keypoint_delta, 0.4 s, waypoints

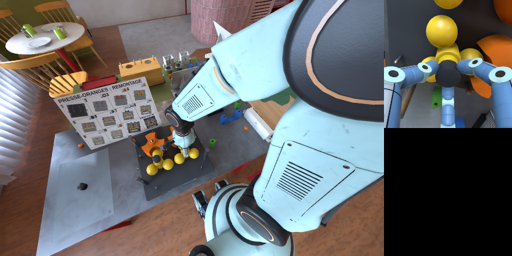R -33 552 245, 0 100 0, -13 0 99, 28, tips 0 -22 146, 20 11 146, -19 11 145. Base. Camera 1489, 0 85 53, 100 0 0

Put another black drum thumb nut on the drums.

R500500500481501517522501481t500508497i490495496m508493495 B500500500
